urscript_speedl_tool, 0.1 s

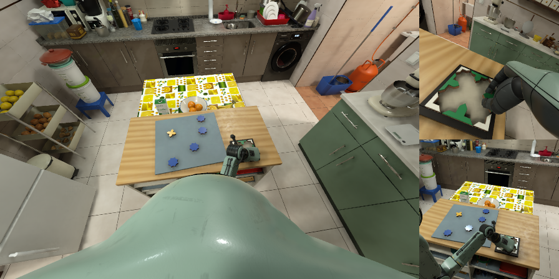R 242 813 406, -1 97 26, 100 -2 8, 5, tips 20 39 148, 21 72 150, 8 54 75, -13 52 67. Camera 847, 0 84 54, 100 0 0

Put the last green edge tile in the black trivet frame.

speedl(in_tool([-0.011, -0.001, 0.016, 0.00, 0.00, 0.00]), a=5)
rq_move(255)
set_thumb([0.000, 0.000, 0.000])
set_index([0.000, 0.000, 0.000])
set_middle([0.000, 0.000, 0.000])
set_ring([0.000, 0.000, 0.000])
